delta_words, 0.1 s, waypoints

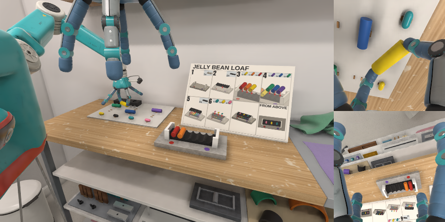R -62 21 239, 0 100 0, -14 0 99, 126, tips 0 -73 123, 72 0 123, 0 72 123, -72 0 123. L -215 260 789, 1 100 2, 67 0 -74, 51, tips 0 33 123, 103 0 101, 0 -32 123, -104 0 100. Base. Camera 348, 0 37 93, 100 1 0

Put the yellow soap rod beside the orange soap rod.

R right 0 L right 52 up 9 near 44 cw 13 tipright 1 close 15t500492498i500500500m500512497r498500498 B500500500
